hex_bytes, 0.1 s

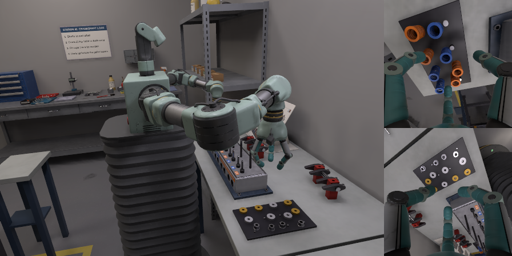R 234 392 714, 0 100 0, -64 0 77, 44, tips 0 -34 145, 25 14 144, -25 14 144. L 134 521 1487, 0 100 0, 42 0 -91, 92, tips 0 58 147, 46 -26 147, -46 -26 147. Base. Camera 625, -2 34 94, 100 6 0

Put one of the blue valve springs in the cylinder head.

8008008008008008009528008008008008008008008008008027FE80A8008008007A18007DE8017DA8167FF8268167FF800800800
